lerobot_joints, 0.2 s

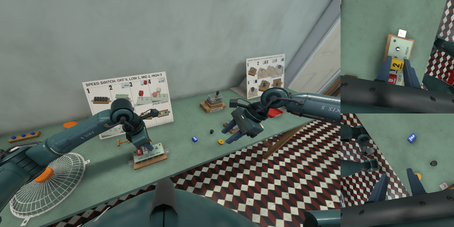R joints 104 72 -112 115 -72 64 -49, 401 -253 128, 2 40 -92, 100 -7 -1, 42. L joints 53 35 -59 118 -113 93 -1, 396 74 92, 8 -27 -96, -95 -31 0, 26. Torso joints 354. Base. Camera 114 -3 510, 75 -3 -66, -4 -100 0
{"right_j1.pos": 104.3, "right_j2.pos": 71.8, "right_j3.pos": -112.5, "right_j4.pos": 114.5, "right_j5.pos": -71.5, "right_j6.pos": 64.2, "right_j7.pos": -49.4, "right_grip.pos": 38, "left_j1.pos": 53.5, "left_j2.pos": 35.3, "left_j3.pos": -59.4, "left_j4.pos": 118.1, "left_j5.pos": -113.0, "left_j6.pos": 93.0, "left_j7.pos": -0.8, "left_grip.pos": 23, "t1.pos": 354.4, "forward.pos": 0.0, "left.pos": 0.0, "turn_left.pos": 0.0}

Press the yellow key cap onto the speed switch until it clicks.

{"right_j1.pos": 104.3, "right_j2.pos": 71.8, "right_j3.pos": -112.5, "right_j4.pos": 114.6, "right_j5.pos": -71.5, "right_j6.pos": 64.2, "right_j7.pos": -49.4, "right_grip.pos": 38, "left_j1.pos": 53.0, "left_j2.pos": 35.4, "left_j3.pos": -59.7, "left_j4.pos": 117.7, "left_j5.pos": -113.2, "left_j6.pos": 92.3, "left_j7.pos": -1.9, "left_grip.pos": 13, "t1.pos": 354.4, "forward.pos": 0.0, "left.pos": -0.1, "turn_left.pos": 0.0}
